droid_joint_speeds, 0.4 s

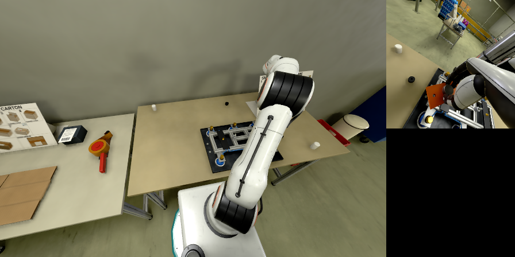R joints 36 33 76 -66 126 103, 435 -395 169, 0 -2 -100, -100 4 0, 29, tips 22 42 176, 34 92 178, 8 92 177, -14 61 80, -31 59 72. Torso joints 514. Base. Camera 17 141 726, 62 -12 -78, -19 -98 0

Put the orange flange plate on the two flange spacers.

[-0.05, -0.19, 0.29, 0.36, 0.14, 0.64, 0.90, 0.000, 0.000, 0.000, 0.000, 0.000, 0.000, 0.000, 0.000, 0.000, 0.000, 0.000, 0.000, 0.000, 0.000, 0.000, 0.000, 0.000, 0.000, 0.000]
